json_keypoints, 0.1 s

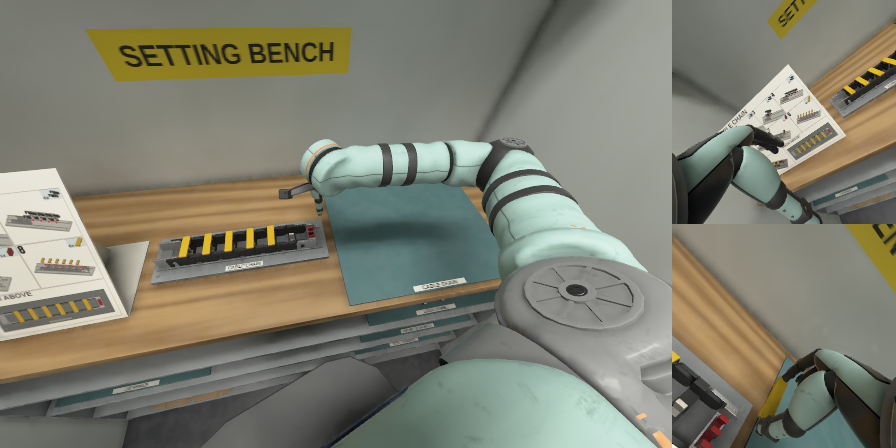R 487 -220 102, 0 -1 -100, 93 -37 1, 35, tips 12 6 105, 13 70 105, 6 37 54. L 323 340 264, -1 0 -100, -100 -1 1, 81, tips 13 10 103, 18 -89 104, 3 -90 105. Base. Head -29 47. Camera 106 -38 542, 53 -33 -78, -48 -87 4
{"right": {"points": [486.6, -219.4, 221.5, 461.5, -210.3, 101.4, 512.4, -230.6, 101.7], "thumb": [12.4, 6.3, 104.5], "index": [12.6, 70.2, 105.2], "middle": [5.7, 37.2, 54.1]}, "left": {"points": [323.8, 339.7, 384.2, 272.7, 339.7, 264.6, 373.3, 340.7, 263.9], "thumb": [12.7, 10.3, 103.3], "index": [17.8, -89.0, 104.3], "middle": [3.5, -89.5, 105.2]}, "base": [0.0, 0.0, 0.000], "head": [-0.506, 0.821]}

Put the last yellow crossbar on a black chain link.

{"right": {"points": [473.6, -164.0, 219.1, 454.9, -158.6, 99.0, 492.6, -171.4, 99.1], "thumb": [12.8, 22.6, 103.5], "index": [13.8, 55.0, 103.4], "middle": [5.7, 37.2, 52.9]}, "left": {"points": [323.6, 339.8, 384.4, 272.5, 339.7, 264.8, 373.1, 340.7, 264.1]}}
